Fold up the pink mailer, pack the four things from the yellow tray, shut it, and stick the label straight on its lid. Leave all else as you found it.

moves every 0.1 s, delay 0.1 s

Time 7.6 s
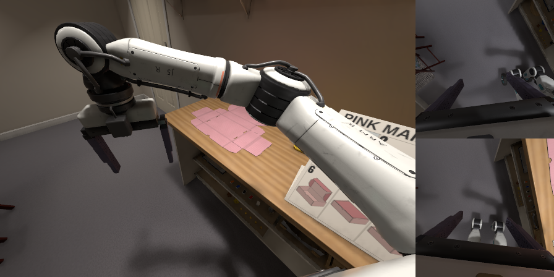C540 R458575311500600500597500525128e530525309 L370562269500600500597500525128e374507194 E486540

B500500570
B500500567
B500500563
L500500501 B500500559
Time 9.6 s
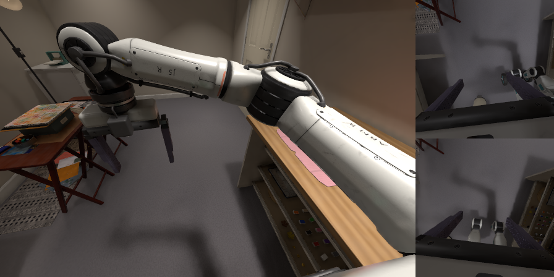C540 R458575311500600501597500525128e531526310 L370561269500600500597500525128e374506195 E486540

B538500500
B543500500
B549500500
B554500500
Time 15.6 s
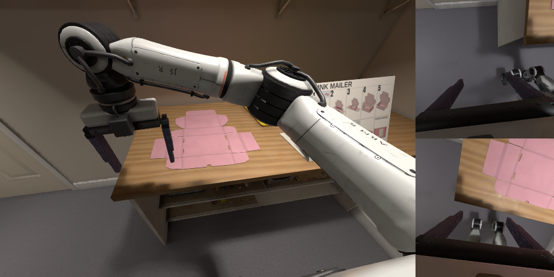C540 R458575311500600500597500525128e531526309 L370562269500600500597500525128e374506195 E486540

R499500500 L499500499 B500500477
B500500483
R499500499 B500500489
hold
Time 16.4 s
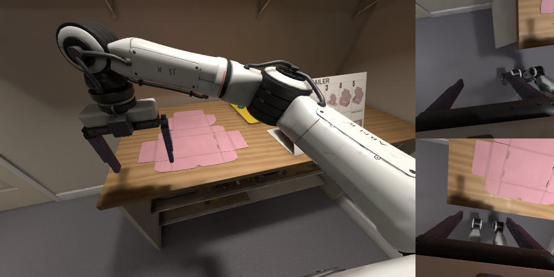C540 R458575311500600501597500525128e531525309 L370562269500600500597500525128e374506195 E486540

L497503498501498499500
L496505497501497499500
L495507496501496498500e498509493
L495509495502495498500e497513491
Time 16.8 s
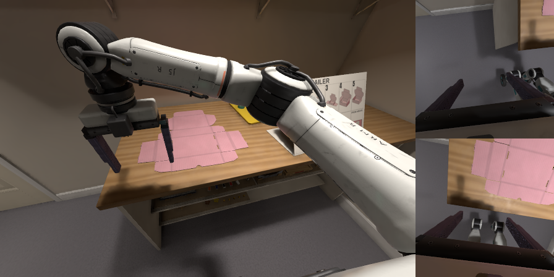C540 R458575311500600500597500525128e531525309 L368564268502600502596498529128e373509193 E486540

L495512496503494497500e496516491
L496515497503493496500e495520492
L498517500503493496500e494524494
L501519503503494496500e494526497
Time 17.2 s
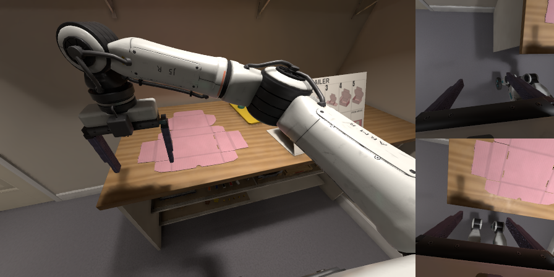C540 R458575311500600500597500525128e531526309 L367570267507600507592491538128e371519189 E486540

L504520506503495495500e494528501
L508520510502496495500e494529504
L511520514502497496500e493530510
L515519519503499496500e494528513
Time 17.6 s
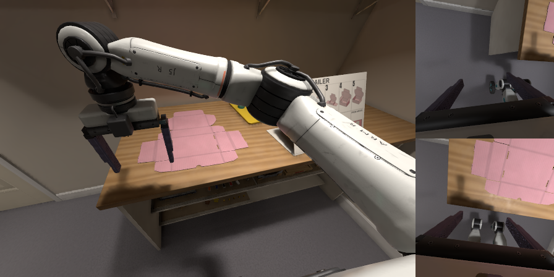C540 R458575311500600501597500525128e531525309 L370579271514598512588483544128e368532191 E486540

L519517523503500496500e495526516
Re500500499 L522515525502501497500e496523522
L524510529502503499500e496518526
L527506532503504500500e497513530
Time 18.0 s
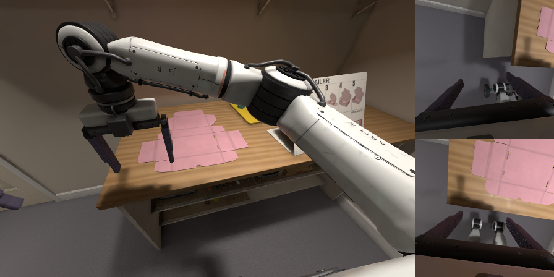C540 R458575311500600501597500525128e531525309 L379585282518597515588477541128e366542201 E486540

L528503531503504501500e499509530
L526499529503504503500e500505529
L525497527503505504500e501500529
L523495526503505505500e502498528
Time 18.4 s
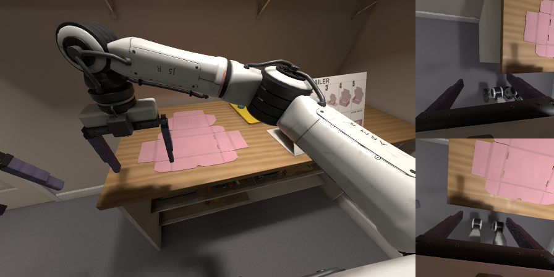C540 R458575311500600501597500525128e531525309 L391586296515597517592480534128e366545214 E486540

L521493523503504505500e503496527
L519492520503504505500e503492523
L515492517503504505500e503492519
L513493514502503505500e503493516
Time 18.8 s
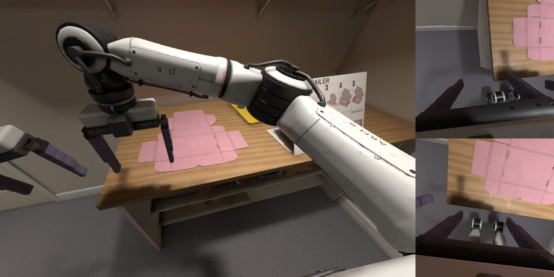C540 R458575311500600501597500525128e531525309 L400582306508598520595487527128e368542225 E486540

L510494511502502504500e503492514
L507495508502502504500e502492509
L505496505
L503498503
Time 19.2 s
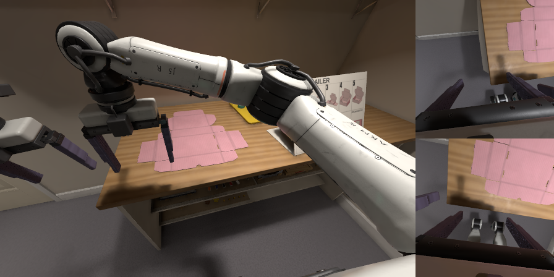C540 R458575311500600501597500525128e531525309 L403580309503598522597491525128e369539230 E486540

L501500501500500500500
L500500500
hold
hold
R507504515500501504460e517496506 L510503510500500500460
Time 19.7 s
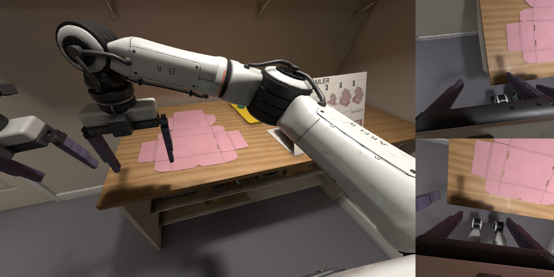C540 R458575311500600501597500525128e531525309 L403580309503598522597491525128e369539231 E486540

R514509530501502509460e536501513 L522506520500501500460
R519511541501502512460e545509514 L531508526500501501460
R521513544501502512460e544517512 L533508528500501501500
R520513545501502513460e543521509 L532508529501501500460
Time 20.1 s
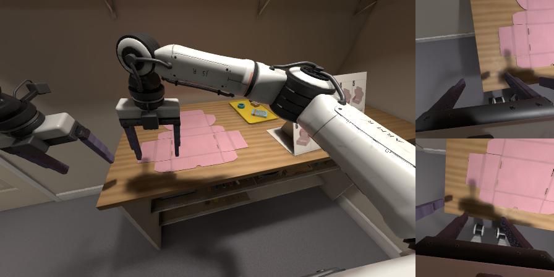C540 R466580327484599502596515522077e549529315 L415583319503598521597492523096e375540245 E486540

R521513546501502513460e543524505 L533509530501501500460
R522513546502502513460e538525503 L534510529501501500460
R522513546502503513463 L534509530501501500460
R521512545502503513500 L534509530500501500463
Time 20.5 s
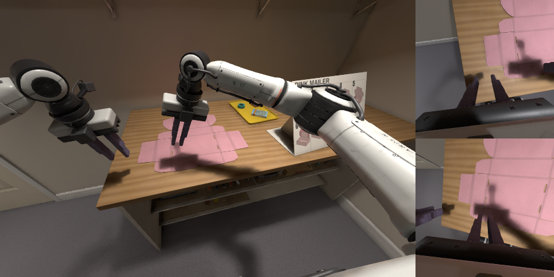C540 R475586348464593505592534519000e566540316 L430588333503598522597492522017e385541260 E486540

R522511545501503513500 L535510530500502499500
R522511546501503512500 L534511529
R520513545502502512500 L531515526501501500500
R516522538502502511500 L526520523
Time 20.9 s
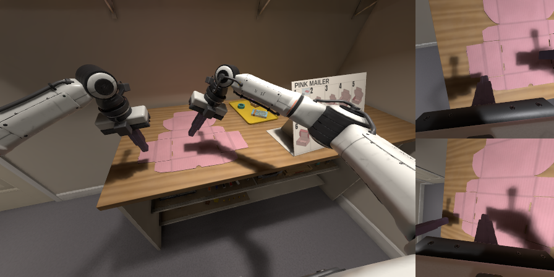C540 R484591368447585508584551517000e575548314 L445593346504598521598492520000e399543272 E486540

R513532529501502508500 L521524519
R507534516501501505500 L512528512
R502531505 L504530505
R500525500 L500524501
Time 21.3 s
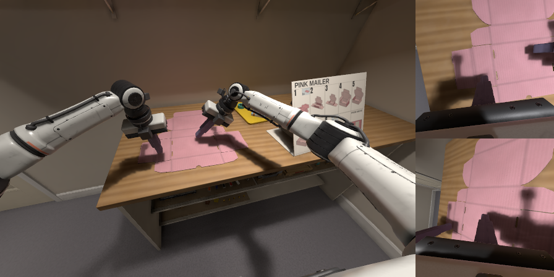C540 R488606376440580509580558516000e576556312 L451605351504598521598492520000e406548276 E486540

R499518497 L499516498
R495512486500500499500 L496508487501500500500e486501492
R490512473499499498500 L491506473e476502485
R487512463 L488506466499499500500e473504481
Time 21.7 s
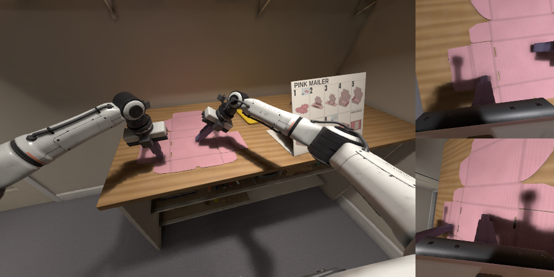C540 R486608372440579511579558517000e579558311 L449608346504597524598492520000e400550272 E486540

R486513461498498498500 L488506463
R485513460497497498500 L488507461498499500500
R486512460 L487507463498498500500
R486512459497498499500 L488507462
